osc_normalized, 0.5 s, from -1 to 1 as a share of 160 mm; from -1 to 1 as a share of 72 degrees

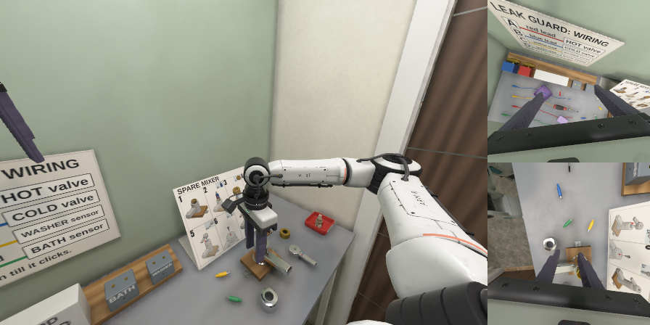R 375 -355 140, 0 -1 -100, 96 -28 0, 45. L 567 64 459, 31 -8 -95, 33 -93 18, 128. Base. Camera 136 -66 554, 66 -67 -33, -71 -70 0

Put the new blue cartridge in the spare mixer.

[0.078, 0.720, -0.021, 0.002, -0.001, -0.048, 0.29, 0.000, 0.000, 0.000, 0.000, 0.000, 0.000, -1.00, 0.000, 0.000, 0.000]
